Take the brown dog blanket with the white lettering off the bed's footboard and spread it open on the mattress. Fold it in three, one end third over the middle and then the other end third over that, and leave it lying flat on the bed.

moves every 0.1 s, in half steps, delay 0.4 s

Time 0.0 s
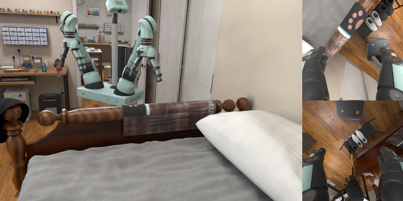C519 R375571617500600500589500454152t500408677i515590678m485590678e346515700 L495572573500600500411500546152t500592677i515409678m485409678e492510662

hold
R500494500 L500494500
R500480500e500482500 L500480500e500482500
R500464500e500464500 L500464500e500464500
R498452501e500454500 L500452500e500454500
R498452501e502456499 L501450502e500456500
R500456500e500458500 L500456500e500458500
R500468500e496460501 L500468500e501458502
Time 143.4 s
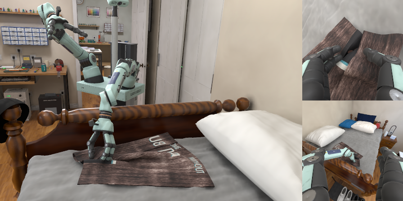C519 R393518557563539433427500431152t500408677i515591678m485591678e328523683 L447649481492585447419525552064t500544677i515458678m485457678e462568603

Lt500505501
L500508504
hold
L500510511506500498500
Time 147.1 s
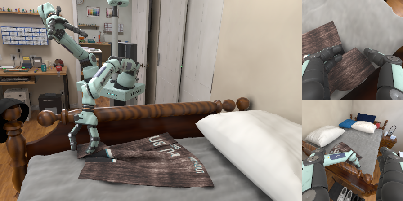C519 R393518557563539433427500431152t500408677i515591678m485591678e328523683 L424647490492589456406508534065t500544677i515457678m485457678e449564605

hold
Lt500498500i500501500m500502500
Lt500495500i500505500m500505500
hold
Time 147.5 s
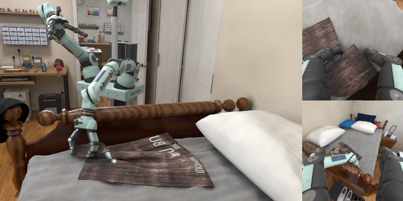C519 R393518557563539433427500431152t500408677i515591678m485591678e328523683 L424652490492589455406509534065t500544677i515457678m485457678e448567605

Lt500495500i500505500
Lt500495500i500505500m500505500
Lt500495500i500505500
Lt500495500i500505500
Lt500495500i500505500
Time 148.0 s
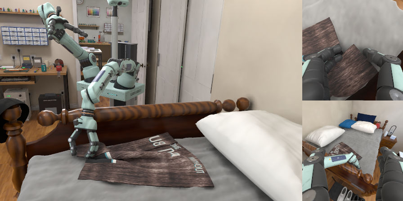C519 R393518557563539433427500431152t500408677i515591678m485591678e328523683 L424652490493589455406509534059t500541677i515460678m485458678e448567605

L499504503t500495500i500505500
Lt500495500i500504500
Lt500495500i500504500m500500501
Lt500495500i500504500
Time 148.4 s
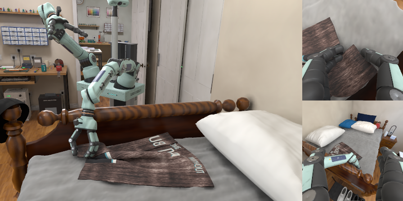C519 R394518557563539433427500431152t500408677i515591678m485591678e328523683 L424652490493589455406509534051t500535677i515466678m485458678e448567605

Lt500495500i500504500
Lt500495500i500504500m500501500
Lt500495500i500504500m500501500
L500506500t500495500i500504500
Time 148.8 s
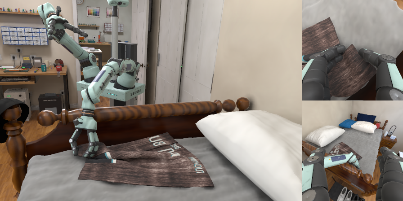C519 R393518557563539433427500431152t500408677i515591678m485591678e328523683 L424652490493589455406509534042t500529677i515471678m485458678e448567605

Lt500495500i500504500
Lt500495500i500504500
Lt500495500i500504500
Lt500495500i500504500
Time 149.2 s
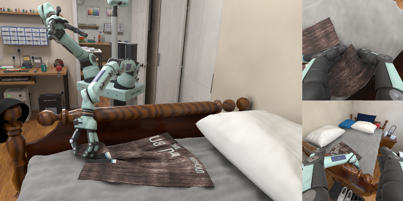C519 R393518557563539433427500431152t500408677i515591678m485591678e328523683 L424652490493589455406509534035t500523677i515476678m485457678e448567605

Lt500495500i500504500
Lt500495500i500504500
Lt500495500i500504500
Lt500495500i500504500
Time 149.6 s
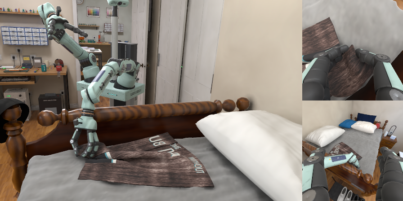C519 R393518557563539433427500431152t500408677i515591678m485591678e328523683 L424652490493589455406509534026t500517677i515480678m485457678e448567605

Lt500495500i500504500
Lt500495500i500504500
Lt500495500i500504500
Li500505500
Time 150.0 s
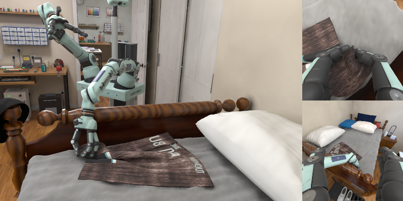C519 R393518557563539433427500431152t500408677i515591678m485591678e328523683 L424652490493589455406509534018t500512677i515484678m485457678e448567605

Li500506500
Li500507499
Lt500493497i500506498m500504500
Lt500483491i500513494m500513498
Lt500473485i500521490m500521496
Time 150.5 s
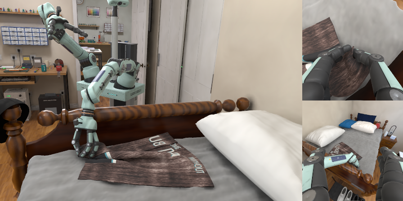C519 R393518557563539433427500431152t500408677i515591678m485591678e328523683 L424652490493589455406509534012t500507678i515488679m485457678e448567605

Lt500472483i500524488m500523495
Lt500477485
Lt500480487i500525488m500514497
hold
L496502501
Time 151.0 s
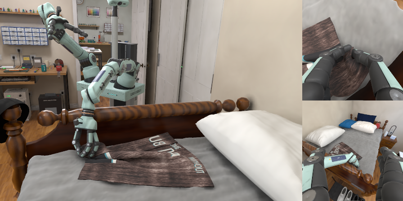C519 R394518557563539433427500431152t500408677i515591678m485591678e328523683 L424652490493589455406509534002t500501675i515489679m485463677e448567605

hold
hold
hold
hold
hold
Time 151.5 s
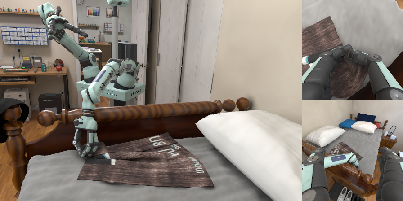C519 R393518557563539433427500431152t500408677i515591678m485591678e328523683 L424652490492589455406509534000t500497673i515489679m485472676e448567605

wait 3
L497502503
hold
hold
L498500501
hold
hold
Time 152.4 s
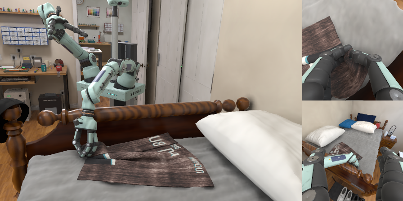C519 R393518557563539433427500431152t500408677i515591678m485591678e328523683 L424652490492589455406509534000t500497673i515489679m485473676e448567605

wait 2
L501492504
L503482507
L507466512
L510454520i500526488
L513446523501498502500e520434514
L514444527505496502500e520440518
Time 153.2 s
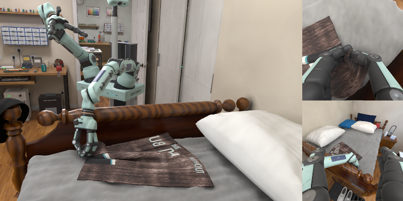C519 R393518557563539433427500431152t500408677i515591678m485591678e328523683 L424651490492589456406509534000t500497673i515489679m485474675e448566605

L520442531508490503500e519444516
L522438536512486504500
L528434539515484505500
L528434541515484505500
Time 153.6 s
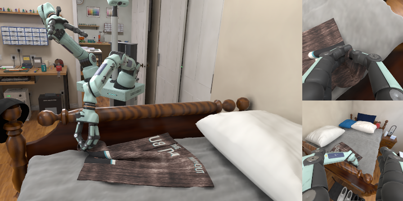C519 R393518557563539433427500431152t500408677i515591678m485591678e328523683 L425643494492589455406508534000t500497673i515489679m485478674e451554607

L528440539515484505500
L524446534513486506500
L517462523510490505500
L510476515507494502500
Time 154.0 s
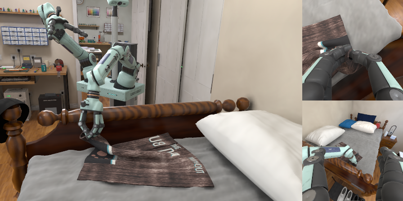C519 R393518557563539433427500431152t500408677i515591678m485591678e328523683 L430630501493592461403503525000t500497673i515489679m485478674e455542612

L505490507
hold
L500500500502500499500
L500500500
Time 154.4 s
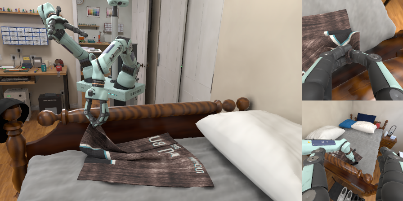C519 R393518557563539433427500431152t500408677i515591678m485591678e328523683 L435618508492594468401497516000t500497673i515489679m485478674e458534616

hold
hold
hold
hold
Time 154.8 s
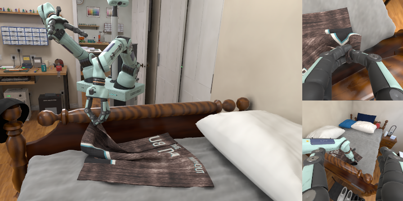C519 R393518557563539433427500431152t500408677i515591678m485591678e328523683 L436617509493595470401497515000t500497673i515489679m485478674e458534616

L504490505
L508480510
L515460518
L521446526
L524434536502498499500
L525434544504496499500
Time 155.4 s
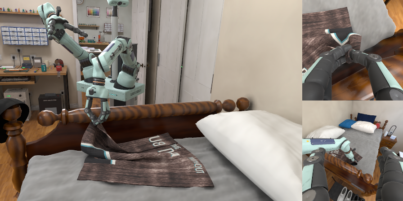C519 R393518556563539433427500431152t500408677i515591678m485591678e328523683 L436617510493595470401497515000t500497673i515489679m485478674e458533616

L524436551504494500500
L524440557506492500500
L522446558508490499500
L517454551507492497500
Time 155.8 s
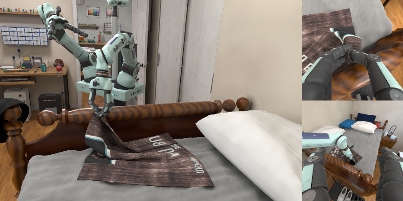C519 R393518557563539433427500431152t500408677i515591678m485591678e328523683 L440606515493595470401497515000t500497673i515489679m485478674e461524622

L512466536507494497500
L509480524
L502492512
hold
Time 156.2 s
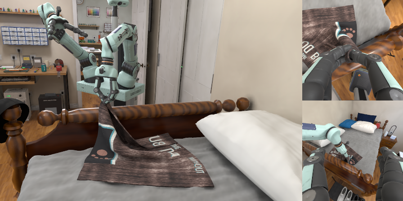C519 R393518557563539433427500431152t500408677i515591678m485591678e328523683 L446593526495596473400497509000t500497673i515489679m485478674e465513632

hold
hold
hold
hold
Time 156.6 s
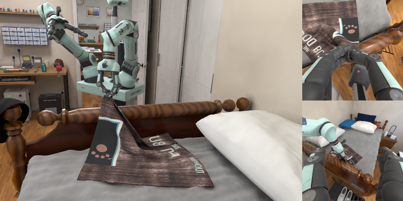C519 R393518557563539433427500431152t500408677i515591678m485591678e328523683 L447588532496597476400498506000t500497673i515489679m485478674e466509636

hold
hold
hold
hold
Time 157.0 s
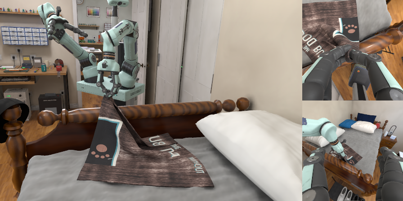C519 R393518557563539433427500431152t500408677i515591678m485591678e328523683 L447589532496597476400498506000t500497673i515489679m485478674e466509636

L502506493504498500500
L505516485508498499500
L508530471512500498500
L509542462516500498500
L511554462519496499500
L510562464517490500500
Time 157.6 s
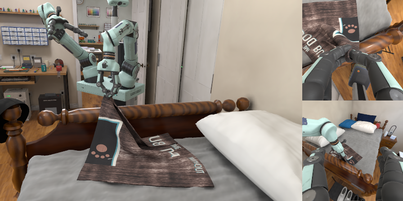C519 R393518557563539433427500431152t500408677i515591678m485591678e328523683 L447589532496597477400498506000t500497673i515489679m485478674e466510634

L507564474511484502500
L504566483506478504500
L506566487503476503500
L509566484501478502500
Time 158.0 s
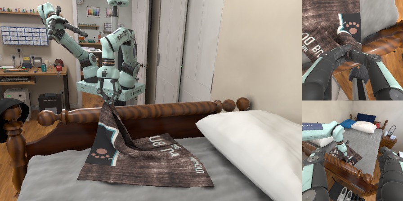C519 R393518557563539433427500431152t500408677i515591678m485591678e328523683 L449597525498599488400498504000t500497673i515489679m485478674e462525622

L512564481499484503500
L516562475497490503500
L519558471494494502500
L521558471494498500500
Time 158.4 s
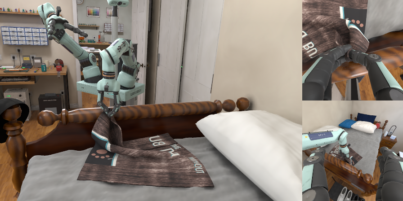C519 R393518557563539433427500431152t500408677i515591678m485591678e328523683 L451612521497600495401496490000t500497673i515489680m485478674e460538613

L521554471494500500500
L519552471494500500500
L519548471491500499500
L516544475491500499500
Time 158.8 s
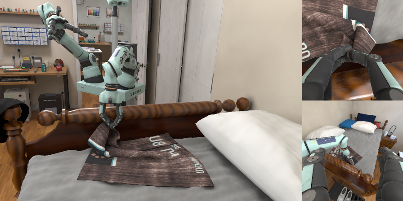C519 R393518557563539433427500431152t500408677i515591678m485591678e328523683 L454625516496600493402495481000t500497673i515489680m485478674e461547609

L512534481492500501500
L509524484494500500500t500482488
L505512492t500490492i500519490m500504499
Lt500511500i500501496m500499502
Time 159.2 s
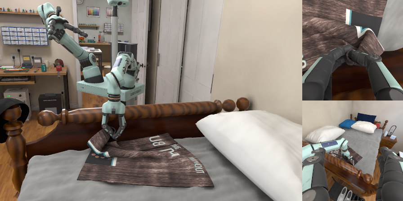C519 R393518557563539433427500431152t500408677i515591678m485591678e328523683 L458637510496599489402494482000t500497673i515489680m485478674e463557606

Lt500524503i500486499m500495504
L500498500t500532504i500481499m500493504
Lt500533505i500479501
Lt500516501i500490500
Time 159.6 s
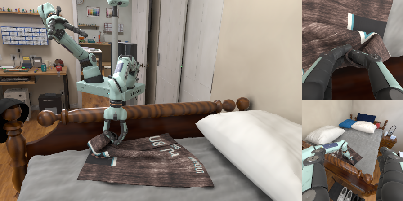C519 R393518557563539433427500431152t500408677i515591678m485591678e328523683 L460642506496599485402493482000t500497673i515489679m485478674e464561605

Lt500504500i500497500
Lt500499500i500499500m500498500
L502492499498500501500t500500501
L501482497t500501500m500498500
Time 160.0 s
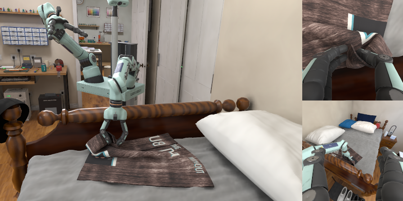C519 R393518557563539433427500431152t500408677i515591678m485591678e328523683 L460642506496599485402493482031t500527676i515474678m485472678e464560605

L500460496496500500500t500504500i500495500m500495500
L501442491493500498500t500501500i500499500m500499500
L495432487490508497500t500503500i500496500m500496500
L485440482490518495500t500505500i500495500m500494500
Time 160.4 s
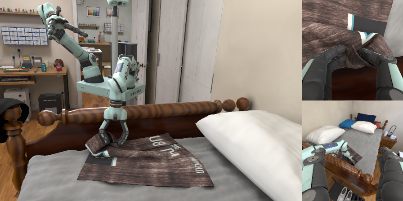C519 R393518557563539433427500431152t500408677i515591678m485591678e328523683 L460642506496599484402493482039t500532677i515470678m485471678e465560605

L477456479489526494500t500509500i500491500m500491500
L471476481488530492500t500509500i500491500m500491500
L469484482488532490500
L468484482489532489500
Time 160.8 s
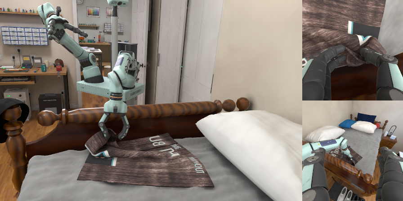C519 R393518557563539433427500431152t500408677i515591678m485591678e328523683 L460631504496598480401493484044t500534677i515468678m485468678e464554607

L469484482489532489500
L469486482488532490500
L473486485490530491500
L476486488491524493500
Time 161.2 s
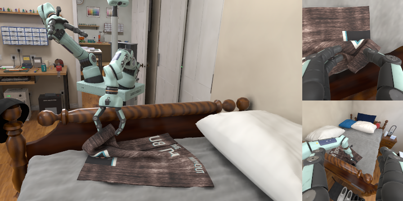C519 R393518557563539433427500431152t500408677i515591678m485591678e328523683 L455624500497596472400499506062t500543677i515459678m485458678e462551608

L483492489494518496500
L491494493497512497500
L497498497
hold
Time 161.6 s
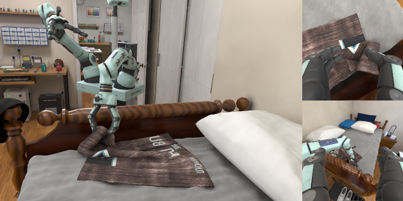C519 R393518557563539433427500431152t500408677i515591678m485591678e328523683 L448621496497594466404508529064t500544677i515457678m485457678e459550608

L500500500
hold
hold
L501506502499504498500
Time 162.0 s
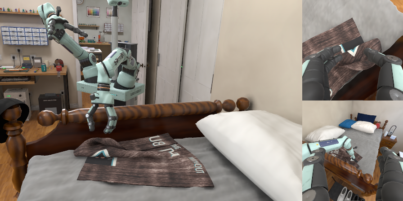C519 R393518557563539433427500431152t500408677i515591678m485591678e328523683 L446620494496593463408511537064t500544677i515457678m485457678e458550608

L501514504501508497500
L502528506503514497500
L504544505504520494500
L505556507505526492500
L505562509505528490500
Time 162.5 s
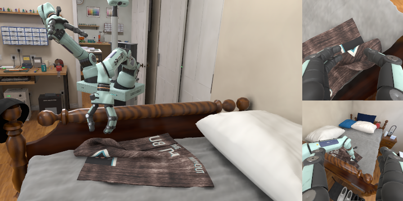C519 R393518557563539433427500431152t500408677i515591678m485591678e328523683 L446620494496593463408512538064t500544677i515457678m485457678e458550608

L506562510505526492500
L504558509504520494500
L501550504502512495500
L501544502503506497500
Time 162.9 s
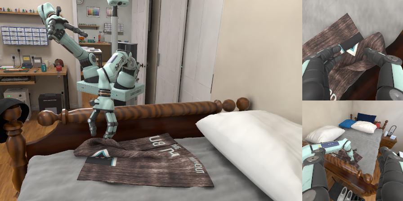C519 R393518557563539433427500431152t500408677i515591678m485591678e328523683 L447629496496594467415514551064t500544677i515457678m485457678e459554607

L501542502
L502540499
L500534500
L497524499
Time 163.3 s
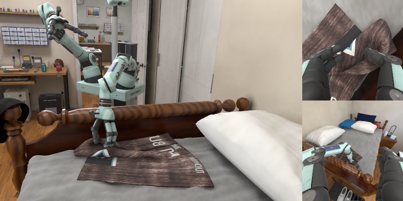C519 R393518557563539433427500431152t500408677i515591678m485591678e328523683 L448641497496595470425517563064t500544677i515457678m485457678e460559605

L492512495498502501500
L483506489494502500500
L471506479487504501500
L456504470484504502500t500502500
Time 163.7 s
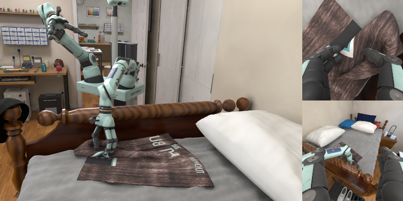C519 R393518557563539433427500431152t500408677i515591678m485591678e328523683 L448650497496596471425516564064t500544677i515457678m485457678e460565604

L450504465482504503500
R499500498 L449504462480504503500
L453504460478504504500t500505501
L456504459475504503500
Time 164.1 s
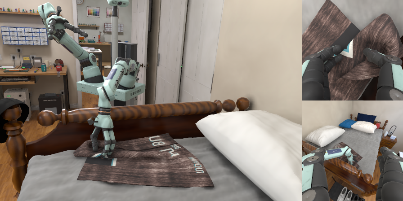C519 R394518557563539433427500431152t500408677i515591678m485591678e328523683 L445650495495594467426519565063t500543676i515457678m485457678e459565604

L460504457474502504500t500505502
L461504455474502506500t500505502
L464506456474502506500t500505502
L468508461476502505500t500505501
